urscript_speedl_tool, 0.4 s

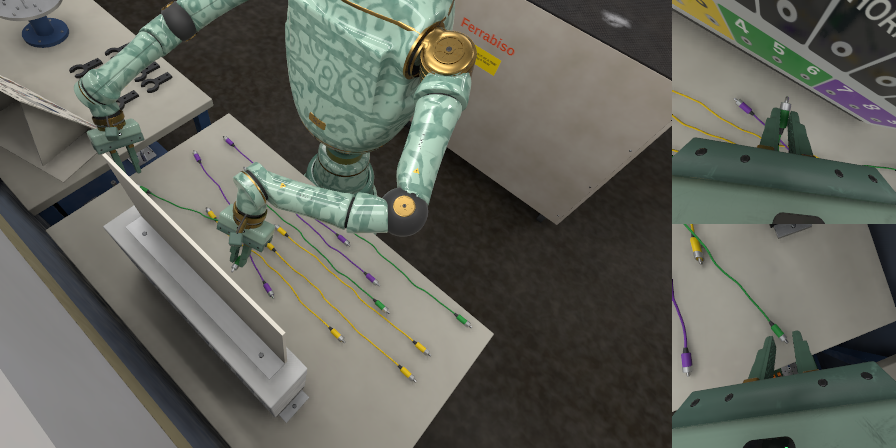R -455 905 641, 14 90 -41, -78 -15 -61, 25. L -143 866 385, -22 91 -35, -89 -5 44, 13. Base. Camera 982, 8 87 49, 100 -9 0

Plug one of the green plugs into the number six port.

speedl(in_tool([0.000, 0.000, 0.000, 0.00, 0.00, 0.00]), a=5) # right
rq_move(198) # right
speedl(in_tool([-0.002, 0.037, 0.080, -0.15, -0.01, 0.61]), a=5) # left
rq_move(255) # left
set_base([0.000, 0.000, 0.000])
